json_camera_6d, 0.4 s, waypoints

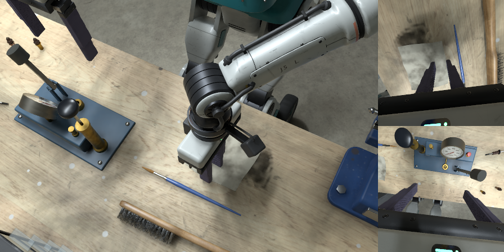R -243 -166 693, 13 44 89, -85 -41 33, 128. L 45 85 722, 7 52 85, -55 73 -40, 30. Camera 1580, -13 -44 -89
{"right": {"position": [-0.243, -0.166, 0.693], "rotation": [-0.510, 0.796, -0.326, -0.851, -0.411, 0.328], "gripper": 0.128}, "left": {"position": [0.045, 0.085, 0.722], "rotation": [0.830, 0.444, -0.337, -0.554, 0.728, -0.403], "gripper": 0.030}}

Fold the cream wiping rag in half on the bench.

{"right": {"position": [-0.243, -0.165, 0.693], "rotation": [-0.510, 0.796, -0.326, -0.851, -0.411, 0.327], "gripper": 0.128}, "left": {"position": [0.048, 0.084, 0.725], "rotation": [0.830, 0.443, -0.339, -0.553, 0.736, -0.391], "gripper": 0.030}}
